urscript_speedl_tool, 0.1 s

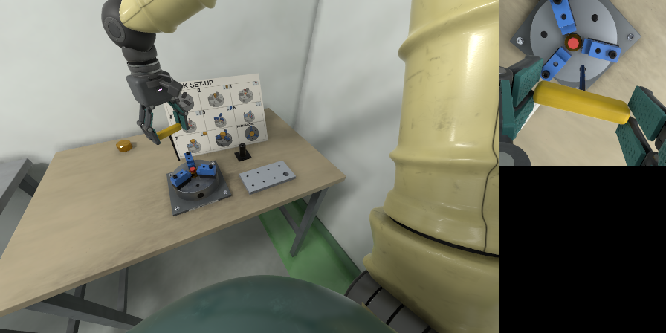R -229 278 438, 0 100 0, -64 0 -77, 79. Base. Head -21 44. Camera 523, 0 69 72, 100 0 0

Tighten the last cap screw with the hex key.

speedl(in_tool([-0.016, -0.048, -0.002, 0.00, 0.00, -1.86]), a=5)
rq_move(96)
set_base([0.000, 0.000, 0.00])
set_head([0.00, 0.00])
